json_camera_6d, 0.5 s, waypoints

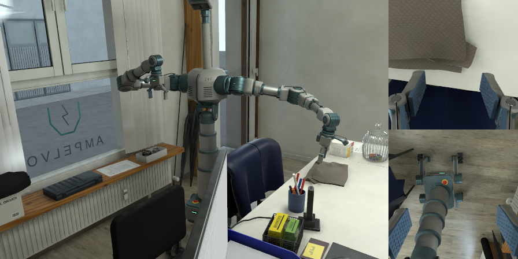R -211 -179 1983, 3 96 27, -87 -11 48, 96. L 674 153 1794, -8 93 37, -51 28 -81, 65. Base. Camera 1539, -4 -96 -27
{"right": {"position": [-0.211, -0.179, 1.983], "rotation": [-0.494, 0.255, -0.831, -0.869, -0.107, 0.483], "gripper": 0.096}, "left": {"position": [0.674, 0.153, 1.794], "rotation": [0.854, 0.257, -0.453, -0.514, 0.278, -0.812], "gripper": 0.065}, "base": [0.000, 0.000, 0.000]}

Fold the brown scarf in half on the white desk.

{"right": {"position": [-0.211, -0.179, 1.983], "rotation": [-0.494, 0.256, -0.831, -0.869, -0.107, 0.483], "gripper": 0.096}, "left": {"position": [0.710, 0.248, 1.800], "rotation": [0.902, 0.044, -0.429, -0.419, 0.323, -0.849], "gripper": 0.044}, "base": [0.000, 0.000, 0.000]}
